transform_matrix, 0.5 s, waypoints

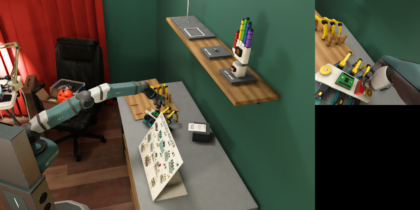R 648 -527 175, 0 0 -100, 73 -68 0, 0, tips 14 41 124, 17 52 126, 7 44 68. Base. Camera -756 -1006 1258, 77 27 -58, 33 -94 0
matrix: 0.682 0.731 0.000 0.648 0.731 -0.682 0.001 -0.527 0.001 -0.001 -1.000 0.175; gripper: 0.000; thumb: 0.014 0.041 0.124; index: 0.017 0.052 0.126; middle: 0.007 0.044 0.068
base: 0.000 0.000 0.000

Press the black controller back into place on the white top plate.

matrix: 0.649 0.761 -0.001 0.666 0.761 -0.649 0.001 -0.497 0.001 -0.001 -1.000 0.144; thumb: 0.015 0.044 0.123; index: 0.018 0.048 0.125
